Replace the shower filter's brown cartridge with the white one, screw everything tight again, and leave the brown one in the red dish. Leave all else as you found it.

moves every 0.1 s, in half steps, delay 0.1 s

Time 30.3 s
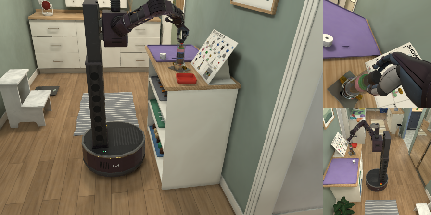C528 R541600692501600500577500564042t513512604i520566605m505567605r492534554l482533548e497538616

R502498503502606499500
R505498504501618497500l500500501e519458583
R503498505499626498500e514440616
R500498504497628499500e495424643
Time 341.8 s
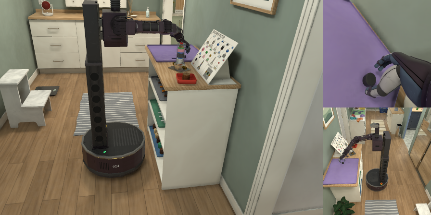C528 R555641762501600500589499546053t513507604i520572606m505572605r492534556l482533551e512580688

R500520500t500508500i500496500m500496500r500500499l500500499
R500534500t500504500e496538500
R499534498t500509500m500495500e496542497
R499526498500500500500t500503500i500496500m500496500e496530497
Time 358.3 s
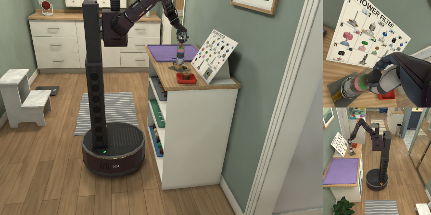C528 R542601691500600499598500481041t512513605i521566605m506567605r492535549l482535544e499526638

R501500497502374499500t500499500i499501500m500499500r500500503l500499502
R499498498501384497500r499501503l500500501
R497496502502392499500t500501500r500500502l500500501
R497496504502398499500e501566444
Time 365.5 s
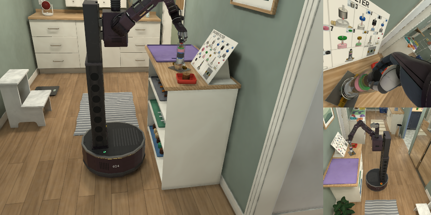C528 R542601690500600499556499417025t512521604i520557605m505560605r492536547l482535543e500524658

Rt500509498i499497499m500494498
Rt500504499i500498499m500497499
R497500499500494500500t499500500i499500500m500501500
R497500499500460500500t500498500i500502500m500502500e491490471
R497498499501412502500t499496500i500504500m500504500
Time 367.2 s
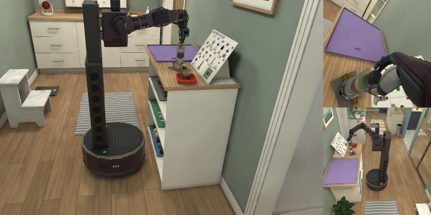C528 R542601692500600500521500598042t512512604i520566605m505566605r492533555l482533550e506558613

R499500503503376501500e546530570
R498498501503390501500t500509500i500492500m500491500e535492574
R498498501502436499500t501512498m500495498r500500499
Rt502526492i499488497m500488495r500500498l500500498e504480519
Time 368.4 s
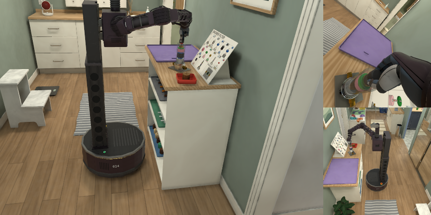C528 R542601692501600500529499596023t517523604i517559605m502557604r492534550l482533545e501545613

R497498504500588500500t493518494i501491498m501491497r500500498e478436522
R499500503500590500500t496514496i499496499m500493498r500501498l500501498e494466522
R501500502500590500500t499510497i499498499m500495498e510494522
R504498503500598500500t502505499i499500500m500496499
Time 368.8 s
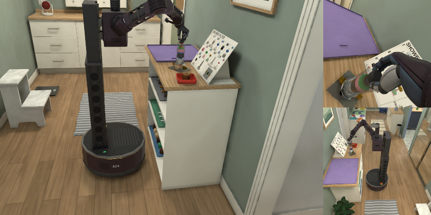C528 R542601692501600500579499561025t509521604i521557605m506560605r492534548l482534543e499537617

R501498502500612500500t503504499r499501500
R501498502500624500500t502508499i499497500m499493499l500500501e515452604
R501500502500628500500t502517496i499493498m499490497e503440629
R501500502500630500500t503527490i498487496m499485494e487434649
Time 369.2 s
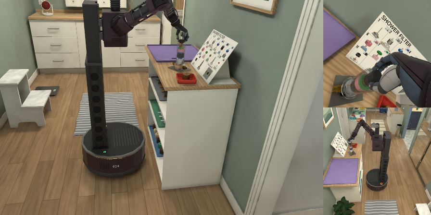C528 R542601691500600500599500488026t511520604i520558605m506559605r491535548l482535543e502529636

R500498500499630498500t503529489r500501500e484454647
R498498501499610498500t501517495i499493498m500491497
R498498501499562498500t500502500i500499500m500499500r500500499
R497498499500500500500t500497500i500502500m500501500r500499500
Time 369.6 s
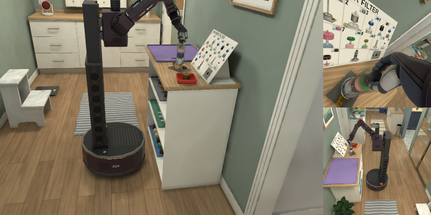C528 R542601690500600499560499420025t511521604i521557605m506560605r491536548l482535544e500524657

R496498500500436500500t501495500i500505500m500503500e489488456
R496498500500392500500t501493500i500509500m500507500r500499501l500500501
R494500501500374500500t501493500m500507500r500500503e498518377
R495500503501370502500t501496500i499505500m500504500r500499503l501498503e516562349
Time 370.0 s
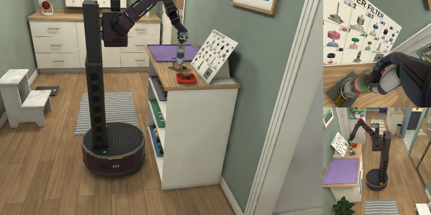C528 R542601691500600499590499456036t512515604i521563605m506564605r491534549l482535544e499524643

R497500502501370502500l501498503e515588347
R499498498502374499500r500498503l500499502
R497498499503384496500l500500501
R497496502503394498500r500500502l500500501
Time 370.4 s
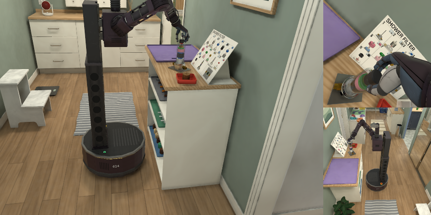C528 R542601691500600499592500540042t512512604i520566605m506567605r491533552l482533547e500539618

R499498503502400499500e505566451
R501498502502400499500r500500501l500500501e521594463
R502500499502398499500r500500501l500500501
R501500497501392502500r500500501l500500501
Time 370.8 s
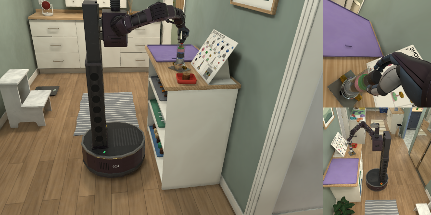C528 R542601693501600500545500589042t512512604i520566605m506567605r492533554l482533548e503554611

R500500500500386500500t500505500i500496500m500495500r500501502l501500502
R497500504502378499500r500501501
R499500503503378501500t500509500i500491500m500491500e542506580
R499498503501416502500t500505499i500498500m500498499e524478564
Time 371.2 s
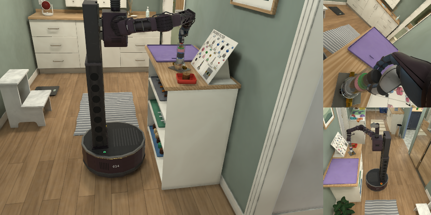C528 R541601693500600501467499595034t513516604i520563605m506563605r492534555l482533550e511561622

Rt502520495i499491498m499491497r500500498l500500498
R496498500499494498500t504534486i498484495m499484493
R496498500499508498500t507548470i497474490m499476488r500500497
R497498502499548498500t507548468i497473489m499475487l501500498e480484463
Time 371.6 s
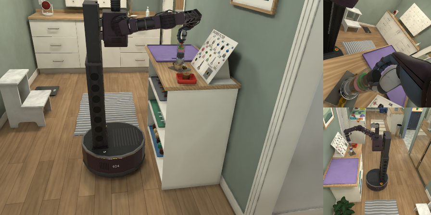C528 R541601693500600502444499583025t513521604i519559605m505559604r492534554l482533549e512559625

R497498502497592499500t508548468i498471488m500474487r500500498
R495498503499616498500t506546471i498473489m501476488r500500498l501500498
R492498502500620500500t509541477i493479492m499479491r500500498l500500498e449446446
R495498503502612499500t510535483i497483494m499483493r500500498e453428474
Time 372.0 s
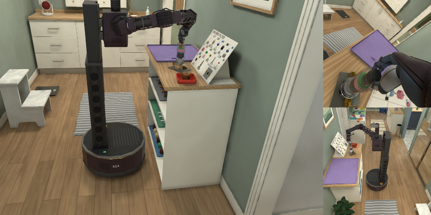C528 R542601693501600500502500600023t507522603i519557604m506558604r492534551l483533547e504551614

R496498505502598499500t512528489i500487496m499487495r500500498l500500498
R496498505500590500500t511520494i499491498m499491497r500500498
R494500506498588501500t511512497i498495499m499495499r500501498l500501498e486450524
R495500507498590501500t509507499i498497500m499497500r500501498e507488521
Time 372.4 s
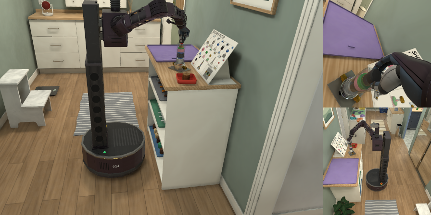C528 R542601692500600500564499576024t509522604i520558605m506558604r492533549l482533544e498538616

R495500507499592498500t507505499i499497499m500498500e518496531
R497500506499606498500t507509498i499495499m500496499r500501499l500501499e520476560
R495500507499620498500t506515496i499492498m500494498l500501500e518456593
R498500508499628498500t505524492i499487497m500489496r499501500e510444620
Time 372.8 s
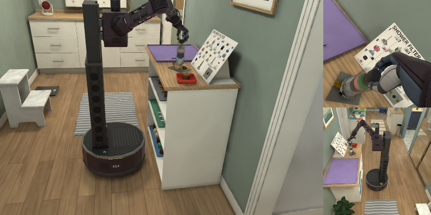C528 R542601691500600500598500519026t513520604i519559605m505558605r492535547l482534543e502534627

R498500508499630498500t507536484i498480494m500483493e493434644
R499500507499630498500t507539480i498479493m500482492r500501500e480440653
R501498506499626498500t508538481i498479493m499481492e483466638
R501498506499586498500t507535484i498481494m499483493
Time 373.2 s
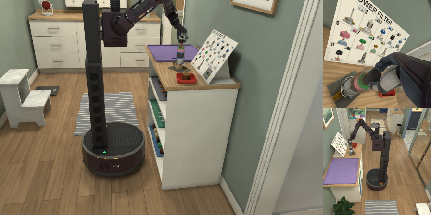C528 R541601690500600500577500436024t512522604i520559605m505558604r491535548l482535543e500523654

R503498505499540498500t507529488i498484495m500486495r500501499l500500499
Rt506522492i498487496m501489496
Rt506516496i499490498m501493498
Rt505512498i499493499m501495499
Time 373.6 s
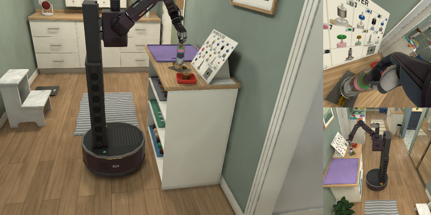C528 R541601690500600499556499417024t512522604i520559605m504558605r492536547l482535543e500523658

R499500503500500500500t504510498i499494499m501496499
hold
hold
R500500504
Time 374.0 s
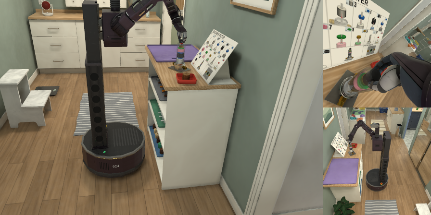C528 R541601690500600499556500417025t513521605i520560605m505558605r492536547l482535542e500523658

Rt502507498i499495499m500497499
R503500505500496500500t500502500i500499500m500499500
R503500505499480498500t500498500i500502500m500501500
R503500505499438498500t500497500i500504500m500504500
R502500503500396500500t501493500i500507500m500507500r500500501l500500501
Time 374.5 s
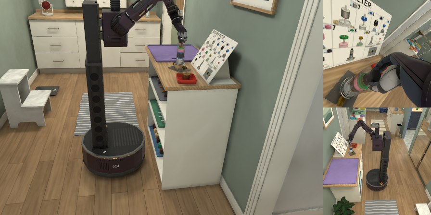C528 R542601690500600499570499428030t512518605i520562606m505561605r492536547l482535542e499523655

R497500504501374502500t501492500m500508500r500498504l501498502e500516376
R494498501501370502500t500494500i500503500m500505500r500499503l500499503e515560347
R495498498502372499500t500498500m500502500r500498505l501499505e514584345
R499498498502374499500m500499500r500500503
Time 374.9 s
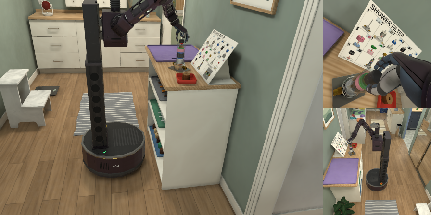C528 R542601691500600499600501507043t513512605i520567606m505567605r492535550l482533545e501532628

R498498501501382497500r500500503
R497498504501394497500r500500502l500499502
R499498503502400499500l500500501e506576446
R501498502503402501500r500500502l500500502e520600459
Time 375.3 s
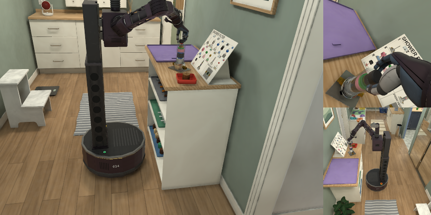C528 R542601692501600499567500574042t513512605i520567606m505566605r492534554l482533549e500544613

R501500497501400502500r500500501l500500501e529606479
R501502497501394502500
R500500500500386500500t500504500i500496500m500496500r500499501
R499498503502378499500t500505500i500495500m500495500e543532561
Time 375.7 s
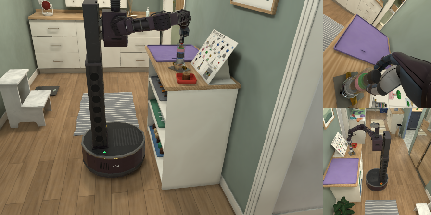C528 R541601692500600500501500600041t513513605i520566606m505566605r492534555l482533550e507561614

R497498504501376502500t499508500i500492500m500492500e540496581
R499498503501410502500t500505499i500497499m500498499e525476566
Rt501520495i499490498m500491497r500500498l500500499
R496500500499492498500t504537484i498482494m500483492l501500498
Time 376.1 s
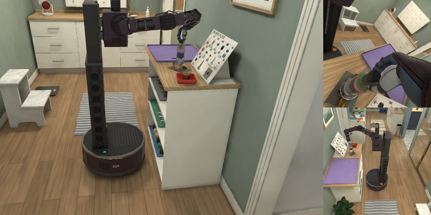C528 R541601693499600502444498583028t513519604i520560605m505559604r492534555l482533550e513559625

R496498500499506498500t506546474i498476491m499478490r500500497e495490496
R496498500497542499500t508547470i497475489m499476488l501500498e483486470
R494498501497588499500t508546471r500500498l501500498e463474438
R494498501499616498500t507542476i498478492m501481491r500500498
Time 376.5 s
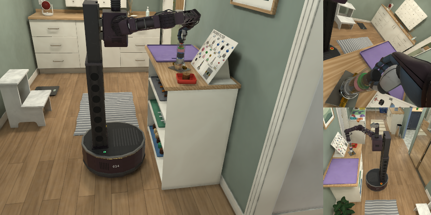C528 R541601693500600500470500595024t513522604i514559604m503557604r492534552l483533547e509556620

R494498501500620500500t504535482i504481494m501484493r500500498l500500498e449446446
R493498504502612499500t501529488i504484496m502487495r500500498l500500498
R492498507502600499500t501521492i500488497m502491497r500500498
R494498506502590499500t502515496i499492499m501494499r500500498l500500498
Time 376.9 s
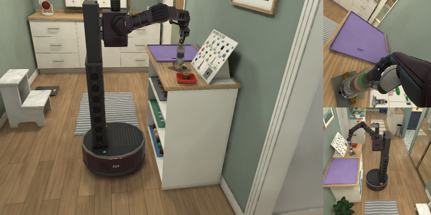C528 R542601692501600500544499590024t510522604i520559605m505558604r492533550l483533545e500544613

R494498506500588500500t504510498i499495499m500496499r500501498e481444524
R496498505500590500500t505507498i499497499m500497499l500501499e501478522
R496500505500594500500t505507499m500498499e515492531
R497500504500604500500t506509498i499496499m500496499r499501499
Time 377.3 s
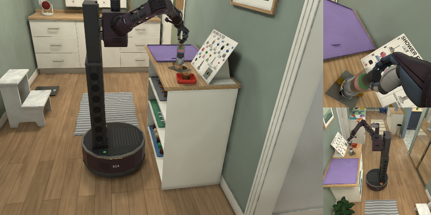C528 R542601691500600500588500547026t510520604i520559605m505559605r492534548l482534544e500538618

R498498505499618498500t506518495i499490498m500492497l500501500e517458591
R499498507499626498500t506532487i498483495m500484494r499501500e510442620
R499500507499630498500t508543476i497476491m500479490e493432644
R500498504497632499500t508542477m500480491r500501500e481438655
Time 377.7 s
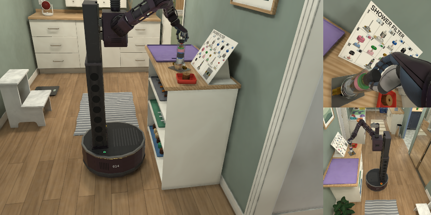C528 R542601690499600500594501466024t511521604i519558605m505558604r491535548l482534544e501527639

R502498503497626499500t508538481i498480493m499482492r500501499e487468636
R501498506498588497500t503517495i500491498m498492497
R502498503499536498500t500499500i501500500m499500500r500499500
R501498502499468498500t501496500i500503500m500502500
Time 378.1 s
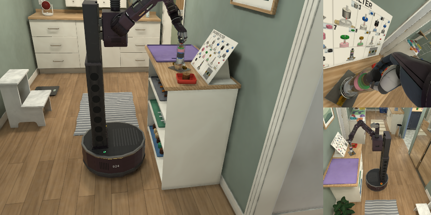C528 R541601690500600499559499419025t509521604i520559605m505558604r491536548l482535544e500524657

R501498502502412499500t501495500i500505500m500504500
R497498504502380499500t502493500i500508500m501507500r500499502l500500501
R495498503500372500500t502493500i500505500m501507500r500498503l500499503e508540363
R494498501500370500500t502496500m501504500r500499505e517580346
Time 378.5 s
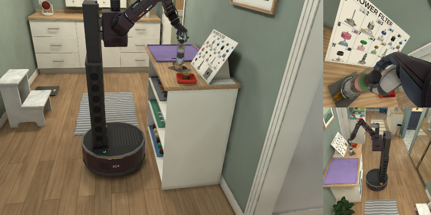C528 R542601691500600499599500488041t512513604i520566605m505566605r492533550l482534545e500525639

R499500498502372499500l501498503
R499500498502380499500m500500501l501498503
R498500501502392499500t500500501r500500502l501499502
R497498504502400499500r500500502
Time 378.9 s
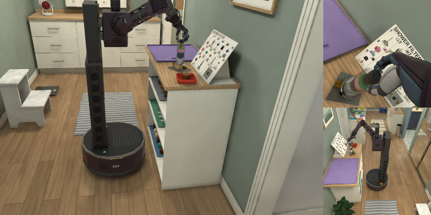C528 R542601692501600499578500563042t512512604i520566605m506567605r492533554l483532548e500540616

R501498502502402499500l500500501e514584455
R502500499502402499500l500500501e526598472
R502502495501396502500
R499502498501388502500l500501501
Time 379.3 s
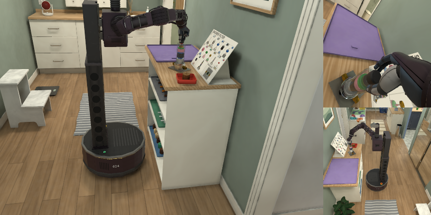C528 R542601692501600500528500596042t512512605i520566605m506567606r492533555l482532549e504555611

R497500504500382500500t500505500i500496501m500494500r500500501
R497500504500376500500e545522573
R497500504501396502500t500507500i500493501m500493500e535492574
R497498504501442502500t501515497i500493499m500493498r500500499l500500499
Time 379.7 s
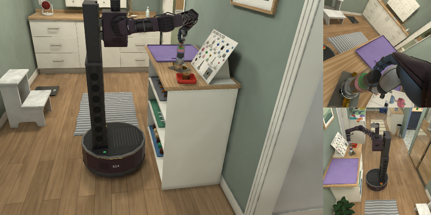C528 R541601693500600501451499587032t512517605i520562606m506561606r492533556l482533550e512560623

Rt500503500i500495500m500496500r500501500l501500500e503482517
R496500497t501514497i500493498m499494498r500500499l500500499
R496500500499502498500t503531488i498484495m499485494r500500498l500500498
Rt505543477i497477491m499478489l500500498
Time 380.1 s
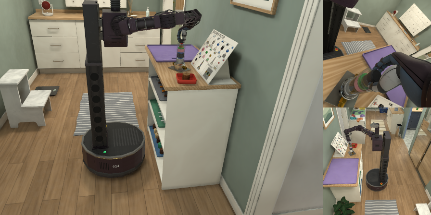C528 R541601692500600502444498583025t513520605i520558605m505559605r492534555l482533549e512558625

R498498501t504537482i498481493m500481491r500500497l501500498
Rt503533485i498482494m500482492l501500498
Rt502528489i499484495m500484494r500500498
Rt501521493i498488497m499488496r500500498l500500498
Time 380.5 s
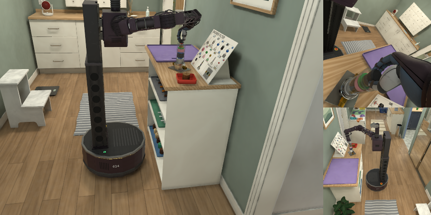C528 R541601692500600501445499583024t513521604i521557605m505559605r492533552l483533547e512558625

Rt500515496i498492498m500491498r500500498l500500498
R497498502500518500500t499509498i498495499m500494499r500500498
R497500502500554500500t499507499i499496499m500495499r500500498l500500498
R497500502499584498500t500506499i499497500m500496499r500501498l500501499e465478442
R497500502499598498500t501505499i500498500r500501499
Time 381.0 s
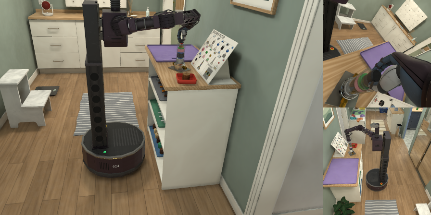C528 R541601692500600501466499594026t512519605i520558605m505559606r492533549l482533544e509556618

R497500502500600500500t501507498i499497499m500495498r500502500
R499498503501602502500e458442471
R499498503500600500500t502510498i499495499m500493498
R499498503502598499500t503516496i499492498m500490497
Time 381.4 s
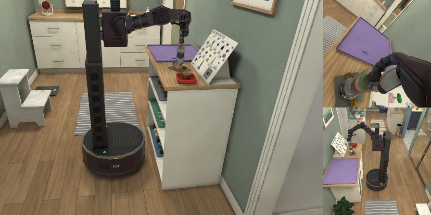C528 R542601692500600500533500595026t512520604i520558605m505559605r492535549l482534544e501546613

R498498501500594500500t504526492i498487497m499485495e475432525
R498498501500594500500t504530488i498485495m499483493r499501499e497466527
R501498502500596500500t504526491i498486496m499484494l500501499e517496530
R501498502499598498500t504522493i498488497m499487495r500501498
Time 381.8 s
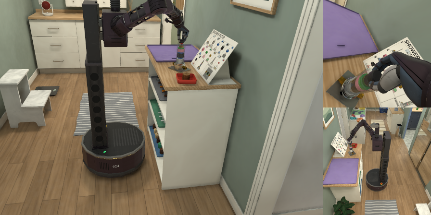C528 R542601692500600500583500556024t511522604i520557605m506559605r492536548l482534544e500537618

R502498499499602498500t504517495i498491497m499489496
R500498500500602500500t504513496i498494498m499491497r500500499e512458587
R499498498500596500500t505509498i498495499m500493498e506458593
R499498498500574500500t506507498i498497499m500494498e498464579
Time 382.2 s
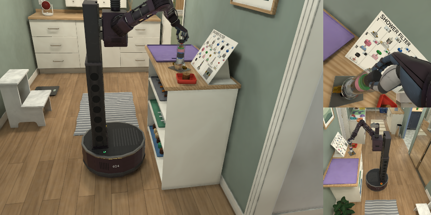C528 R542601691501600500600499491025t510521604i521556605m506560605r492536547l482535543e502531633

R497498499500468500500t507507499i499498500e499516469
Rr500500501
Rl500500501
Rt498507499i499497499
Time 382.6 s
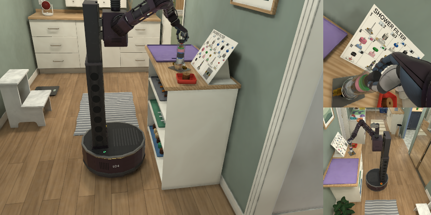C528 R542601691501600500600499498026t518520604i520557606m506559605r491536548l482535543e502533629

hold
R496500500500510500500t496512497i499494498m499492497r500499501
R497500499500524500500t498518495i499491498m499489497r500499500
R496498500500534500500t498520494m499488496r500500499l500500499
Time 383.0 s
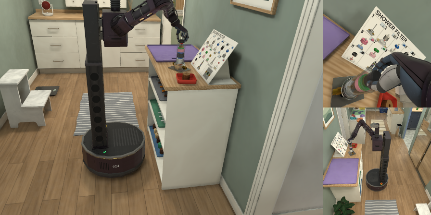C528 R542601691501600500600499494025t516520605i520557605m505559605r492536549l482535544e503532631

R496498500500538500500i498491498e501482538
R497500499500540500500t500518495i498492498m500489496e495472549
R496500497498542501500t502515496i499494498m500490497e489468554
R495498498500488500500t504514497i499496499m500491497e502512483
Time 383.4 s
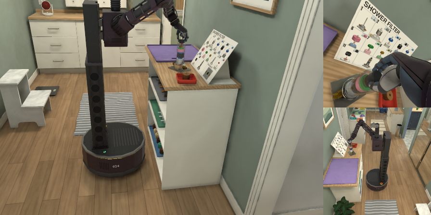C528 R542601692501600500594499466025t509521604i520555605m506560606r492536547l481535543e502528640

Rt506514497
Rt507513497
Rt503513497
hold
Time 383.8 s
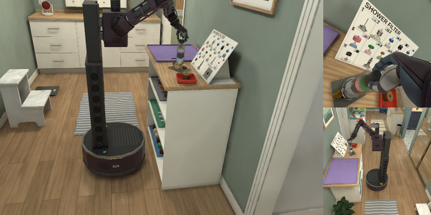C528 R542601691501600500598499478025t513520605i521556605m506560606r492536547l481535543e503531635

R497498502500500500500t502511497m499491497
hold
Rt503512497
hold
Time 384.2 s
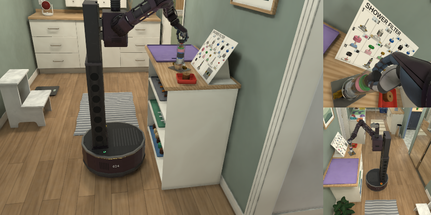C528 R542601692501600500598499479025t512520604i520556605m506560605r492536547l481535543e503531635

R497498502500500500500
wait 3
R496498500500500500500t503509498i499497499m499493498
R496500500500498500500t501503500i500499500m500498500
Rt500499500i500501500m500501500
R496498500t500497500i500503500m500503500
R497490499t500495500i500505500m500505500
